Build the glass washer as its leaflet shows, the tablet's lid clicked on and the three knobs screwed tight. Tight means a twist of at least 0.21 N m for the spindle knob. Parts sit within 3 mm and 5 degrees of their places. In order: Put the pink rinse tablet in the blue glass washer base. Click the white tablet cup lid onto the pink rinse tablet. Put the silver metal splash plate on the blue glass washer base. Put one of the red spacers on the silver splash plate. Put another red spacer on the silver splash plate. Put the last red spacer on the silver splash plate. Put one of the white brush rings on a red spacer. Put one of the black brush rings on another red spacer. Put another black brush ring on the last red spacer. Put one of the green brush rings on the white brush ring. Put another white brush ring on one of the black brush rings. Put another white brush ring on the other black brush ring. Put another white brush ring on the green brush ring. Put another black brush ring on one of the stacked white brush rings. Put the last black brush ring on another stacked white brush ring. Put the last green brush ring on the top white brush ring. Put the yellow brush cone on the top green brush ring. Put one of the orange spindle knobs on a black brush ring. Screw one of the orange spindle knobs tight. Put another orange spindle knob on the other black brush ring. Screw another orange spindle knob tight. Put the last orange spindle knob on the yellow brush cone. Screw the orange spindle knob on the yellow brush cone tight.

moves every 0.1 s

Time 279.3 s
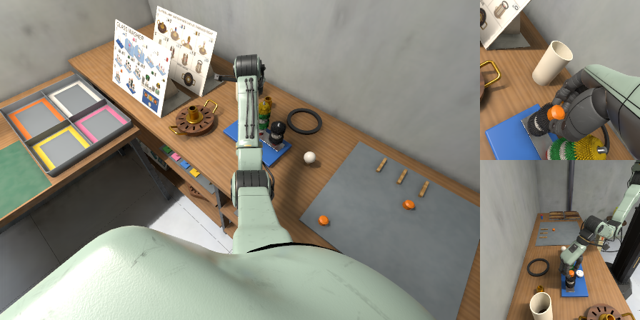C556 R507655426499600498532502595023t519535648i531578650m507577649r487549573e506634317

R499500501500537499500t502506499i499496499m501498500r500501497
R500500501499538499500t502505499i499497499m501499500r500501497
R500500501499538499500t502504499i499498499
R500500501500535499500t501503500
R500500500500527499500t500501500i500499500m499500500r500500501
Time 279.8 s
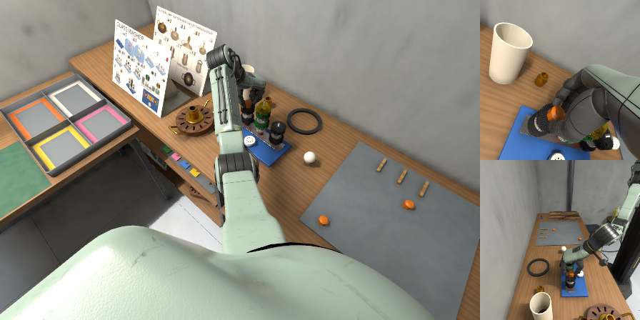C556 R507655426498600499586502551025t518533648i531578650m508577650r487550569e496623325

R500499500500517499500t500501500i500501500
R500499500499502499500t501500500m500501500
R501500500499487500500i500501500m500501500
R501500500500475500500t501499500i500501500m500502500
R501500499500466500500t501497499i500504500m500504500
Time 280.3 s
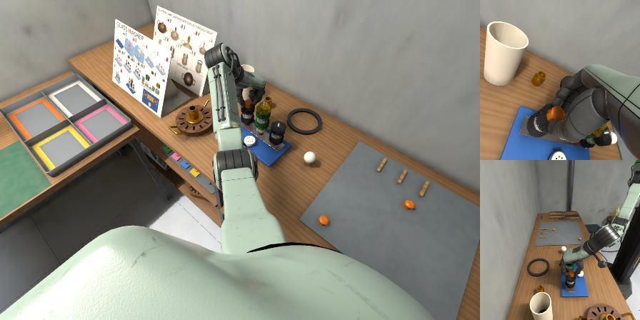C556 R507655426499600499586502551028t519532649i531579650m508578650r487550571e497624324

R501500499500463500500t500496499m500504500
R501500500500462501500t500497500i500504500m500504500r500499502
R500501500500462501500r500499505
R501500499500463501500i500501500r500499507
R501500499500463501500t501501500r500500506
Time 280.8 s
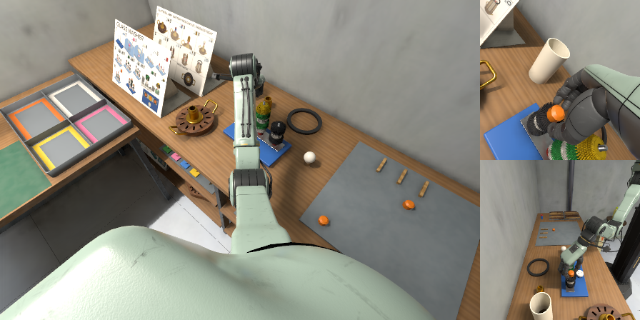C556 R507655426501600498525502597036t519528649i531584650m508583650r487548575e506634317

R501500500501462501500
R501500501501462501500r500500502
R501499501500463501500
R501499500500469501500t500504500i500496500m500496500
R500499500500478502500m500495500
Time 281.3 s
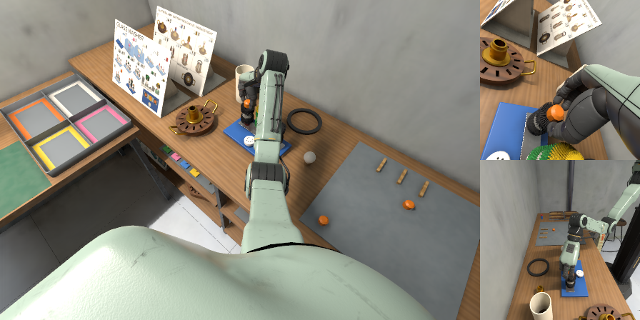C556 R507655426502600499462502593036t519529648i531584650m508583650r487548579e516629320

R500500500500493501500t500504500i500495500
R500500500500508501500t500504500i500496500m500497500
R500501499499521501500t500504499i499498499m500498499
R500501499499531500500t501514496i499493498m500494497r500500497
R500500500500536499500t503523492i498488496m500489495r500500496
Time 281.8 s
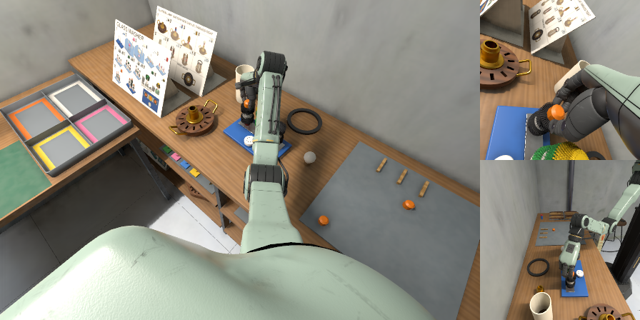C556 R507656425500600498478502598024t519535648i531579650m508578649r487548579e514632318

R499499500501538499500t504526491i498486496m500488495
R499499500500538499500t504527491i498486496m499488495r500500497
R499499501500538499500t505527491i498485496m499487496r500500497
R500499501500538499500t505526491r500500497
R500499501500539499500t506524492i498487496m500490496r500500497
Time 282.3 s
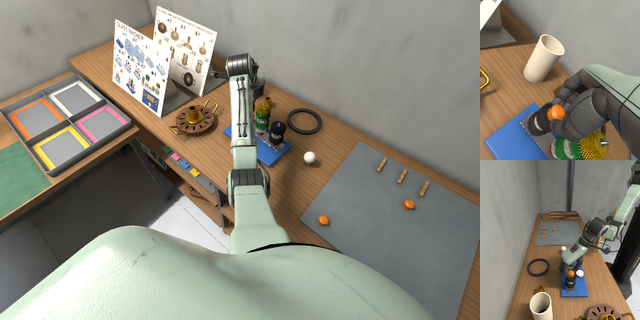C556 R507656426499600498549502587021t517536648i532578649m507575649r487548573e503632318

R500499501500539499500t506521494i498490497m500492497r500501497
R500499501500538499500t506517496i498492498m500494498r500501497
R500499501500533499500t504509498i499496499m500496499r500500499
R501499501499525499500t501501500i500499500m500499500r500499502
Rt501500500i500501500m500500499
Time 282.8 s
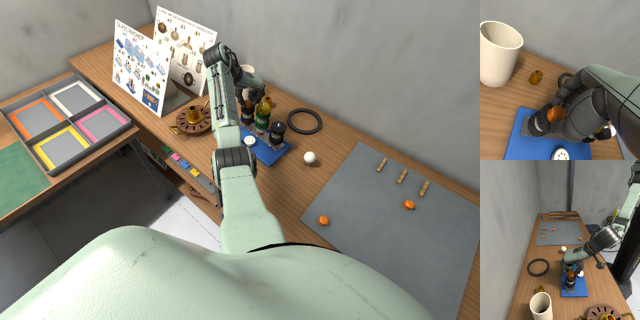C556 R507656426498600499591502541023t515534648i532577649m507576650r487549570e495620326

R500499500500497499500i500502500m500501500
R500499500500484500500t503501500
R500500500500472500500t502500500i500502500m500501500
R501499500500465500500t502497499i500504500m500505500
R501500500500462500500t501497499i500503500
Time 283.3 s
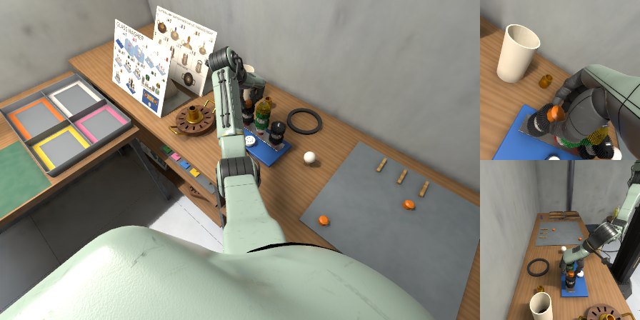C556 R507655426500600498571501570028t517532648i532580650m507578649r487548572e499628321

R501500499500461501500t501497499
R501500499500461501500t500498500m500502500r500500502
R500500500500462501500t501499501i499501500r500500504
R500500500500462501500m500501500r500500506
R501500500500462501500m501501500
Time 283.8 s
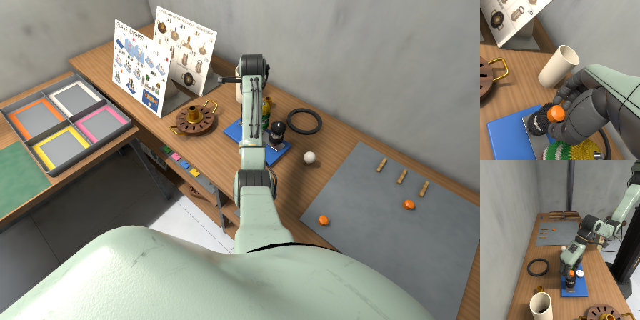C556 R506655426501600498512502599035t518529648i531583650m507583649r487548575e509634317

R501500500500462501500t501500500r500500503
R500500500500465501500t501502500i500499500m500499500r500500502
R501499500500473502500t501505500i500496500m500496500
R501500499500484502500t501504500
R500500499500499501500t500504500i500496500m500496500
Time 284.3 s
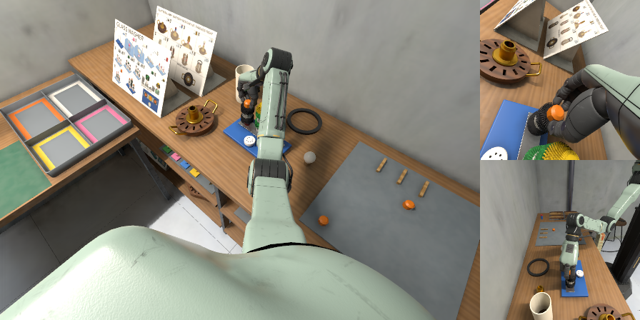C556 R506655425501600499451502587029t519532648i531581650m508580650r487548580e518628321

R500500500500513500500t500499500i500501500m500501500
R500500500500525500500t501508498i499496499m500496499r500500499
R500500499500534500500t502520494i498490497m500491496r500500497
R500500499500537500500t504532488i498484495m499485494r500500496
R500500500500538500500t505532488i498483495m499485494
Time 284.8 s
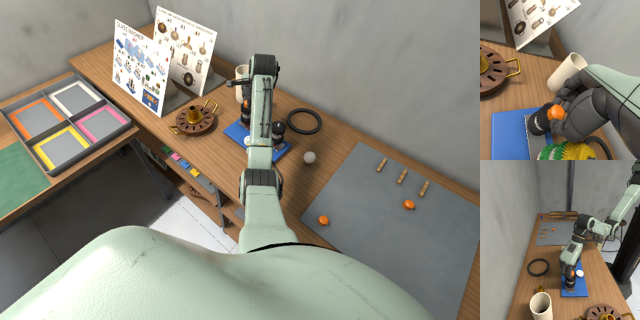C556 R507655425500600498498502600022t516537647i531579649m508578649r487548577e511634317

R500499501500538499500i497483495m499484494r500500496
R500499501500538499500t510530489
R501499502500538499500t511526491i497487496m500487495r500500497
R501500501500538499500t513522493i497490497m500490496r500501497
R500500501500537499500t514518495i498492498m499493497r500501497
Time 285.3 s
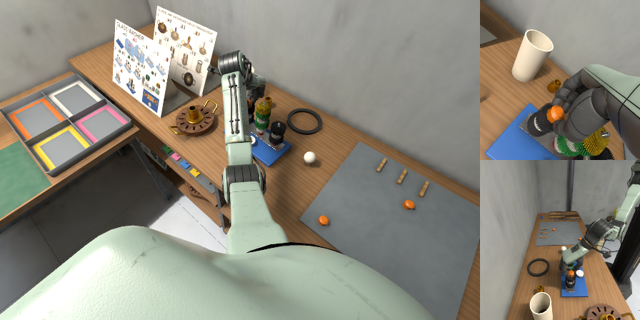C556 R507655426498600499565502576020t511537647i532577649m508575648r487548572e500630320

R500500501499537499500t513514497i498494498m499496498r500500497
R498500502500531499500t506506499i499497499m500499500r500499500
R498499503500522499500t500499500i500499500m501503502r500499502
R498499503500513500500i501500500m501504501
Ri501501500
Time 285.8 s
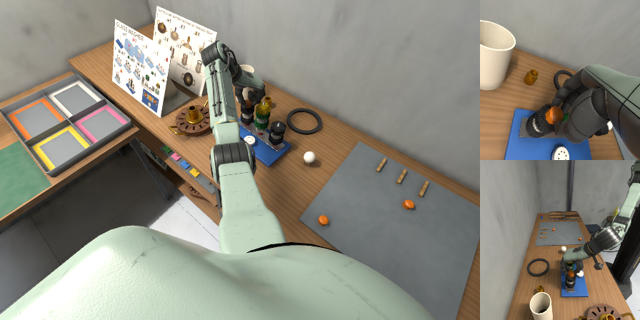C556 R507655426499600500593501536022t509535647i532577649m508575649r487548572e494618327

Rt502500500m500502500
Rt503499500i500503500m500503500
Rt505495500i500505500m500505500r500500501
Rt508494501i499505500m500505501r500500504
R499501500499498500500t510494501m500504501r500500506
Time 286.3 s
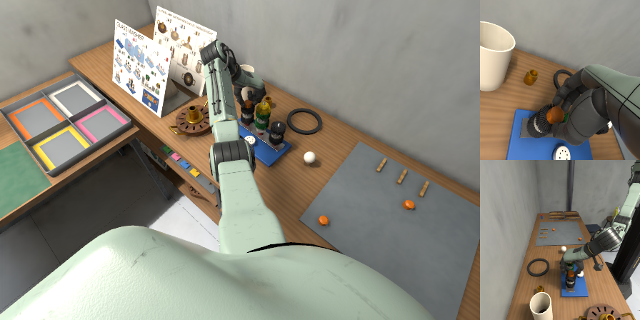C556 R507655426499600500594501535030t512531647i532581649m508580648r487548572e494618328

R499501500499492500500t506498501m500503501r500500505
R499501501500485500500t502500501i499500501r500500504
R500501500500475501500
R501500499500466501500
R501500499500463500500
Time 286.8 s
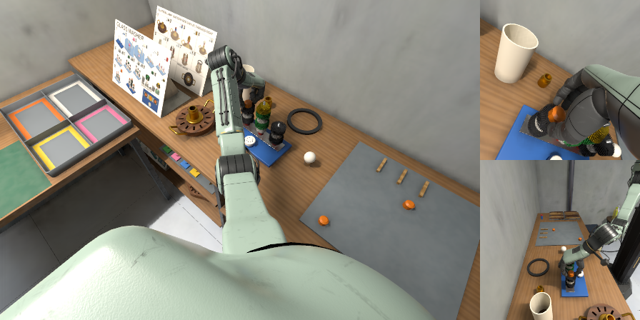C556 R507656426499600498579502562036t519528649i531583650m508584649r487548579e498627322

R501500499500462500500
R500500499500461501500
R500500500500462501500
R500499500501463501500t500501500i500498500
R501500499501469501500t500504500i500495500m500496500
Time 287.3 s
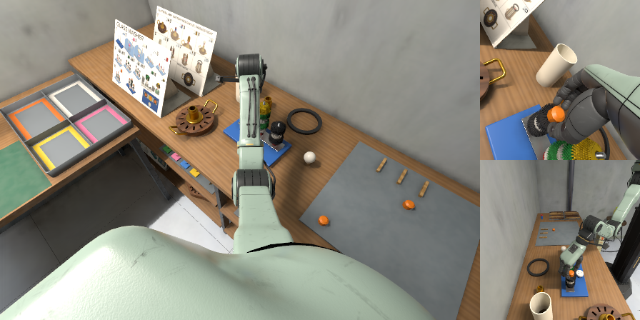C556 R506655426501600498510502599035t519529649i530583650m508584649r487548579e508634317

R501500500500478501500t500505500i500494499
R500500500500493501500m500496500
R500500499500508501500t500501500i500498500m499500500
R499500499500521501500t501514496i499493498m499495498r500501498
R499500500500531501500t503525492i498487496m499490496r500500496
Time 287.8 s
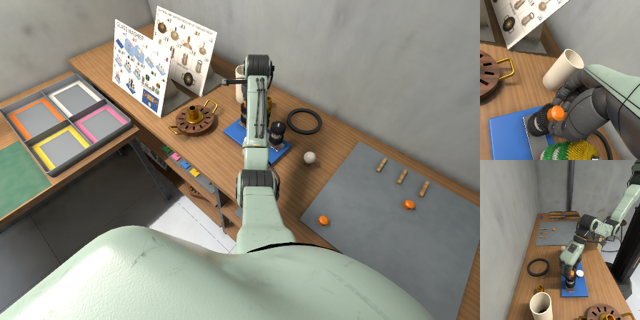C556 R506655426500600498507502600026t519533648i531578650m508579649r487548579e509634317

R500500500500536500500t504532488i498483494m500486494
R501500501500538499500t506529490m500487495r500500496
R501500501499539499500t510527491i497485495m500486495r500500497
R502499500499539499500t513525492i497488497m499487496r500500497
R502499500500538499500t516522494i497490497m499489496r500500497
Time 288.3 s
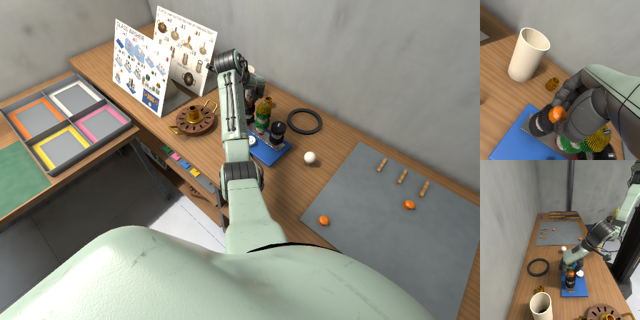C556 R507656426498600498571502570020t509537647i532574649m508577649r487548573e499628321

R501499499500534499500t511513497i498494498m499494498r500500499
R500498500500526499500t502502500i500498499m500501500r500500501
R501498500500517499500t501499500i500500499m501502500r500500502
R499498501500508500500m501504500
R499499501t502499500i500501500
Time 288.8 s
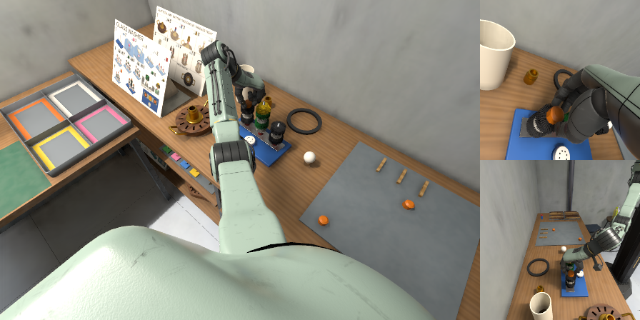C556 R507655426499600499594502535023t508535647i532576649m509578648r487548573e494618328

Rm500503500
Rt502497500i500504500m500505500
Rt502496500m500503501
R500499500m500501500
R500490499t503497501i499502501m500499501r500500502
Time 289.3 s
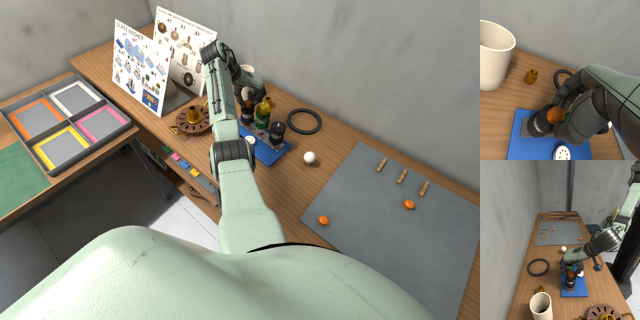C556 R507655426499600499594502535031t510531647i532580649m509583649r487548574e494617328

R502477498500499500500t506498502i499503501m500501501r500500504
R510468493500497500500t507498502i499503501r500500505
R520466486500494500500t506499501m499502500
R526474478500493500500t504498500i500503500m499502500
R527486472499493500500r500500501
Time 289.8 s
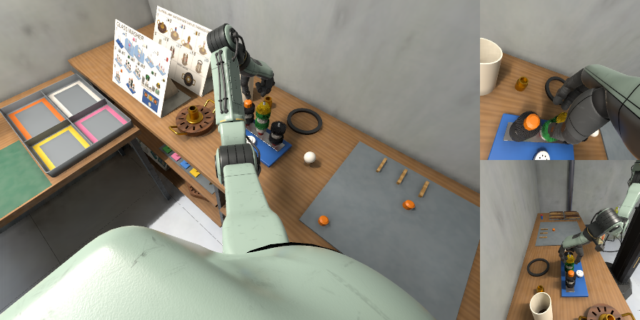C556 R513641422499600500591501541036t518528649i531583650m508584650r487548579e498621326

R527495467499492500500m500502500
R527501463499491500500
R527506459499491500500t500499500i499501500
R528511457499492500500
R527513457499492500500i500501500
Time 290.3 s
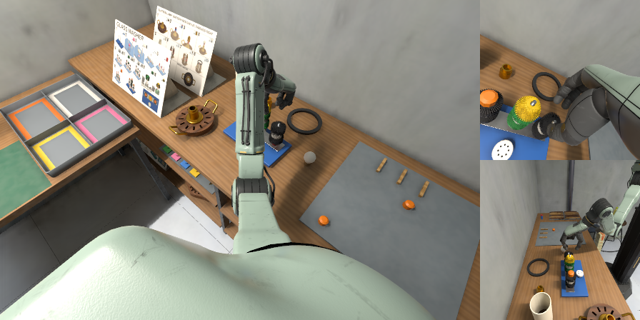C556 R528640402499600500583501555040t519526648i531586650m508586650r487548579e508639312

R524515459499492500500
R523517459499492500500m500501500
R522520457499493500500
R522521456499493500500
R523520456499493500500
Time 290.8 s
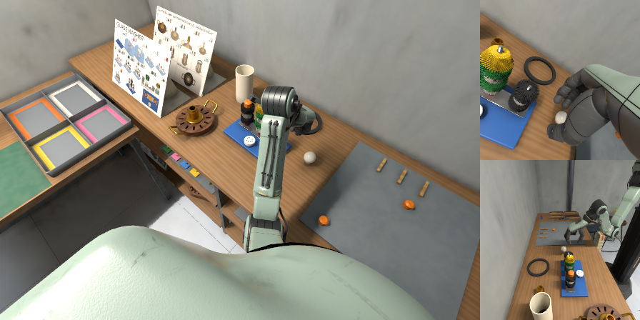C556 R541649378499600500574501567042t519526648i531586650m508587650r487548579e516654291

R523519456499493500500t500499500i500501500
R522518457499493500500
R521517458499493500500
R521518458499493500500
R523520458500493500500
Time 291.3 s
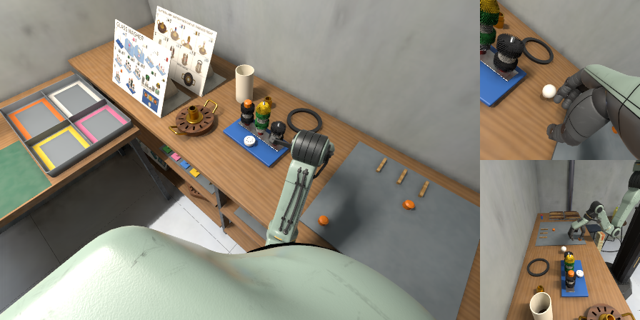C556 R555661352499600499563501578043t519525648i531587650m508587650r487548579e519664267

R524519458500493500500
R525517458499493500500
R525515458499493500500
R524514459500494500500
R524513459500494500500
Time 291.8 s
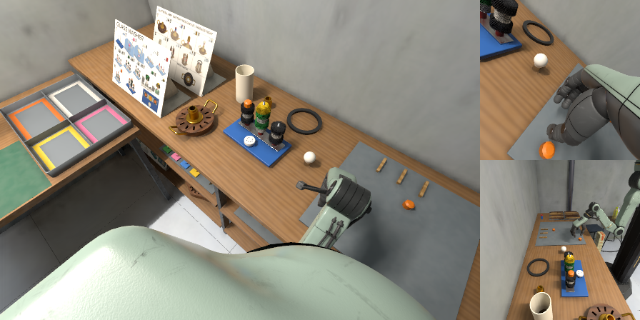C556 R568669331499600499552501585043t519525648i531587650m508587650r487548579e515667249

R522513461499494500500
R518510469499496499500
R512507478499497499500
R506504489
hold
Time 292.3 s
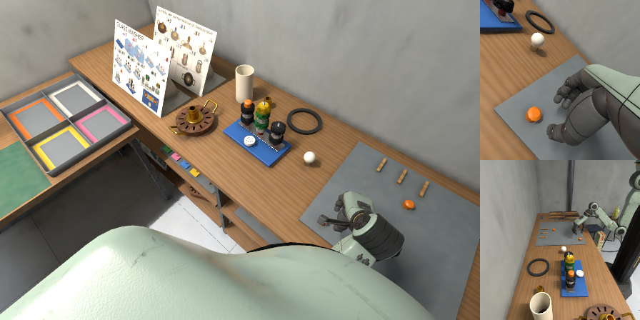C556 R578675313500600499544501590043t519525648i531587650m508587650r487548579e512667243

R500500500
hold
R498502501
R489511504
R481521507t500502500i500498500m500498500
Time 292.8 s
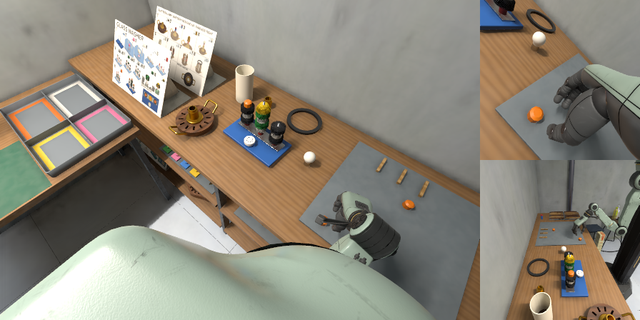C556 R575677314500600498544502590043t519525648i531587650m508587650r487548579e510668242

R481526507t501503500
R487525505t501509499i499496499m500496499r500501497
R494516503t500502500i500497500m500498500r500500501
R499507501t500503500i500496500m500496500r500500501
Rt500502501m500496501
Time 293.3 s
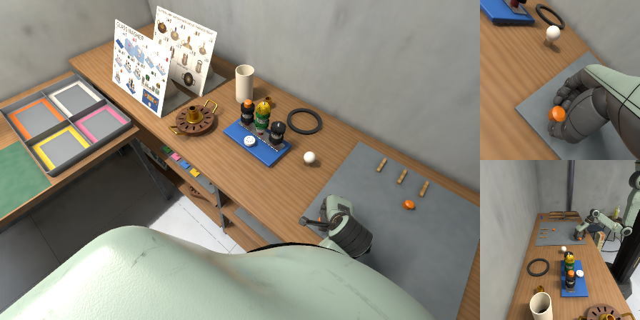C556 R570687317500600498544502590034t520531648i531583650m508584649r487548579e503667236

Ri500496500m500496500
Rt500504500i500496500m500495500
Rt500505500i500496500m500495500
Rt500505500i500496500m500495500
Rt499500500i500495500m500501500
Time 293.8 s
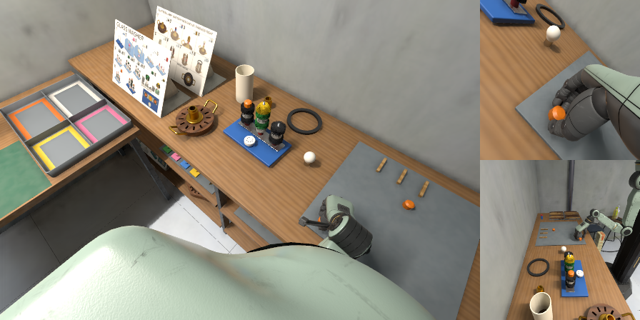C556 R570687316500600498544502590026t520533649i531578650m508578650r487548580e503667236

R500498500t500503499i499500500m500499499
R500487501t500510497i499497499m500495498r500500499
R498475505500499500500t502518495i499495498m500491497r500500496
R493471516500496501500i499493498
R489472527500493501500i499493498r500500496
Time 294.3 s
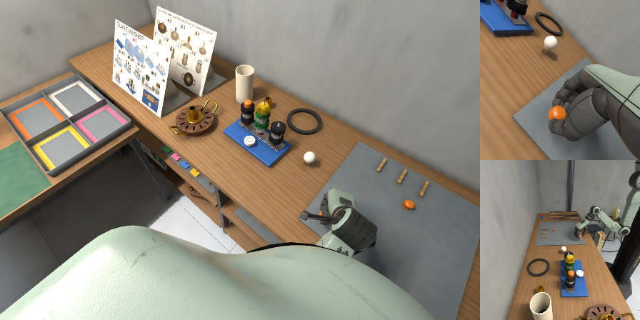C556 R568678320500600499542501591023t520535648i531577650m508577650r487548576e508668241

R486475536500490500500t501517496i499492498m499490497r500500497
R484477542500489500500t501519494i499491497m499489496r500500497
R484477544500489501500r500500497
R484477544500489501500m500490496r500501497
R481478543500489500500t501519495r500501497
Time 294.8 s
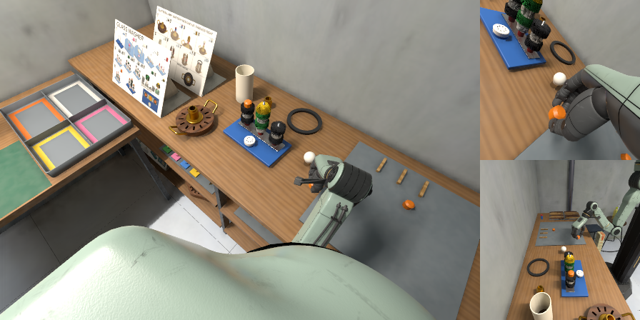C556 R559665342500600498523502597022t520535648i531576649m508577650r487549572e522665260

R480479542501489500500
R481479542501489501500r499501497
R483479543501489501500
R483482545501489501500
R482485546501489501500r500502499
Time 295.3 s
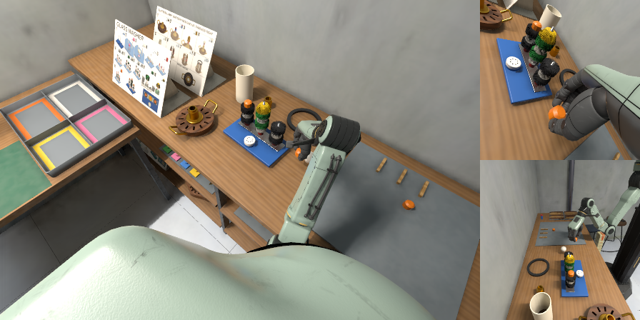C556 R550654363501600498504502600022t520535649i531576649m508577650r486550568e528657282

R482490546501488500500
R481494547501488500500
R481497548501488500500
R482500546501488500500
R485503536501491500500
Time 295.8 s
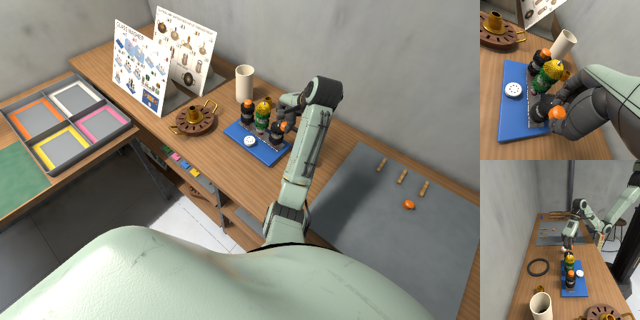C556 R538650392501600497479503598022t520535649i531576649m508577650r486552567e529646301

R490504523502494501500
R496502510502497501500
hold
R501500499501500500500
hold
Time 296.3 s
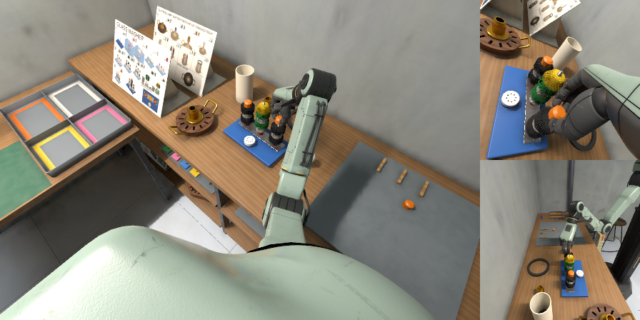C556 R535651398501600498473502596022t520535649i531576649m508577650r486552567e528644304

R500501500
R500502499
R500503499
R500504499
R500505499
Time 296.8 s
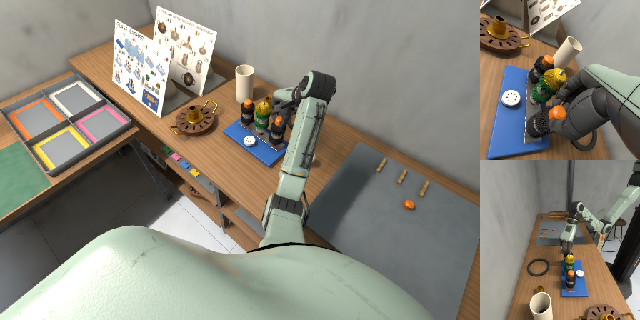C556 R535652398501600498473502596022t520535649i531576649m508577650r486552567e528644303

R500506499
R500506500500502500500
R500502500501508500500
R499499499501517500500
R499499499500529500500
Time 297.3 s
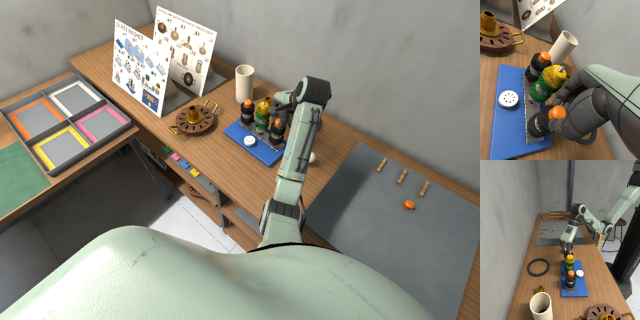C556 R535655398500600499486501599022t519535649i531576649m508577650r486552567e526647300

R499498499499539500500
R499498499500543499500
R498498499500543499500
R499498499500543499500
R499498499499544499500
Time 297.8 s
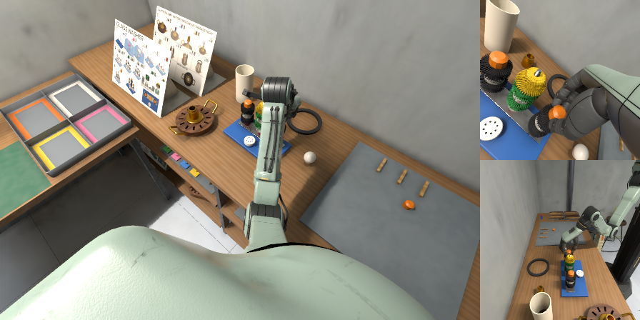C556 R535655398499600499554501584022t519536649i531576649m508577650r486552567e514648301

R499498498499545500500
R499498498500537499500
R499497498500525499500
R500497498499514500500
R500498498499505500500
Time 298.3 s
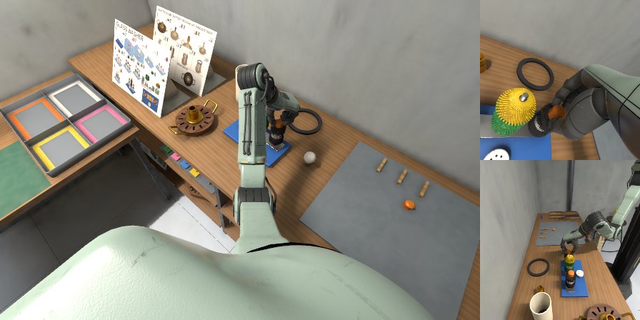C556 R535655398499600500595501532022t520536649i531577650m508577650r486552567e508641309

hold
hold
R500497498499505500500t500511497i499494498m500492497
R501496498499507500500t500503500i500498500m500498500
R501496498500496500500t499500500i500501500m500501500
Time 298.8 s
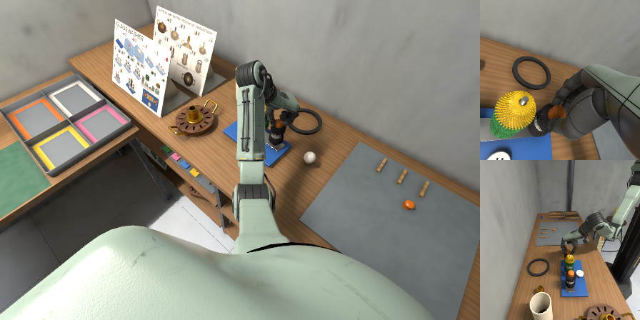C556 R535655398499600499596501526023t521535649i532577650m508578650r486552567e508640310

R501497498500482500500t500500499
R501497499500468500500t499500499m500501499
R501498499500459501500t499500500i499500500m500501500
R501499499500456501500t499497500i500503500m500504500
R500500500500456500500t499494500i499506500m500505500r500498504
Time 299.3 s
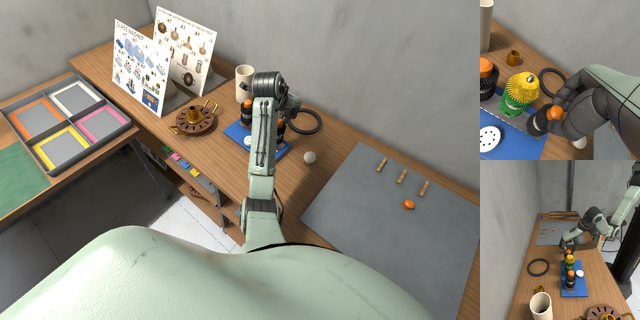C556 R535654398499600498571502571027t520533649i531580650m508580650r486552567e514647302

R500500500501456500500r500497508
R501500500501456501500i499502500m500501500r500497508
R501500499500456501500t500502500m500499500r500498509
R501499499500462501500t500506500i500495500m500495500
R501499500501470501500i500495500m500494500
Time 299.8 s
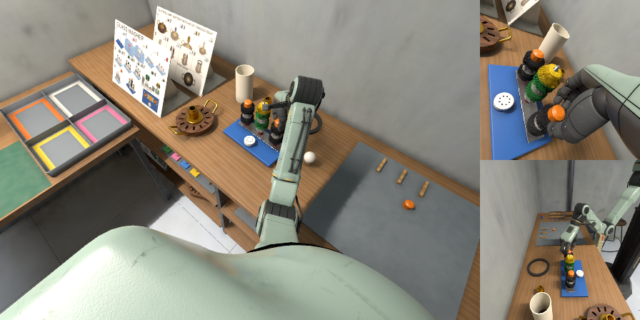C556 R535654397502600498490502599034t520530649i530584650m508582650r486548579e525647301

R500499500501487501500i500495500
R500499499500508501500t500503499i500499499m500498499r500500499
R499499499500525501500t501509498i500496499m500496498r500500497
R499500499500537500500t501511497i499495498m500495497r500500496
R500499499500542500500t502513496i499494498m499492497r500500496
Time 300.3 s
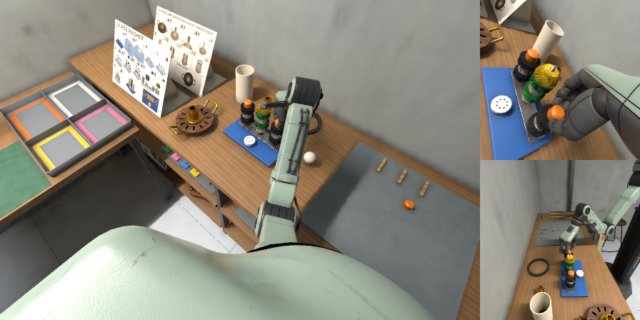C556 R535654398500600499512501599025t519536648i531580650m508580650r486548577e522648300

R500499500500543500500t502515495i499492498m499491496r500500496
R500499501500544499500t502516495i499491498r500500497
R500499501499544499500t502518495i499490498m500491497r500501497
R500499500499544499500t502519494r500501497
R500498500500542499500t501514496i499493498m500494498r500500498
